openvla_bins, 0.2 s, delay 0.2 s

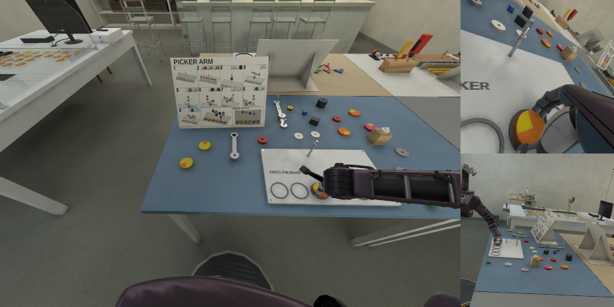R 313 121 526, 0 63 78, 77 -49 40, 45, tips 13 9 104, 20 67 105, 6 67 105, -8 34 48, -18 34 44. Base. Camera 513, 0 -63 -78

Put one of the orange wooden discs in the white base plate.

128 128 128 128 128 128 197 128 124 128 128 133 128 128 134 128 128 128 130 128 128 130 128 128 128
